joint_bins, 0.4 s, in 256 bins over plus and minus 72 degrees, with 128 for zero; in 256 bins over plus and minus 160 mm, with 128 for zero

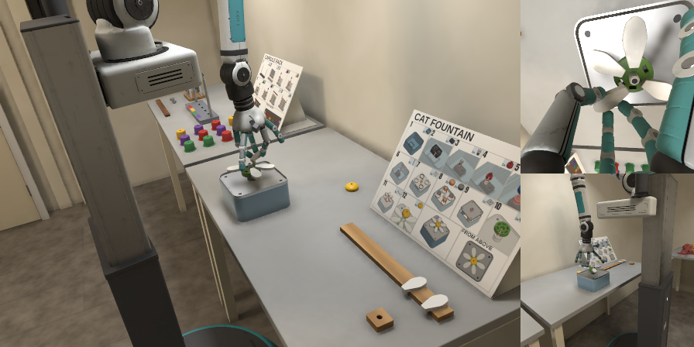R joints -21 54 134 11 -14 -103, 362 106 160, 11 -1 -99, -38 92 -5, 30, tips 0 -17 147, 112 -36 130, 14 21 150, -15 23 150, -86 -28 147. Torso joints 973. Base. Camera -122 -983 686, 36 82 -45, 87 -46 -14

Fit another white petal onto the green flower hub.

128 129 127 130 128 127 25 128 128 128 128 128 128 128 128 128 128 128 128 128 128 128 128 128 128 128
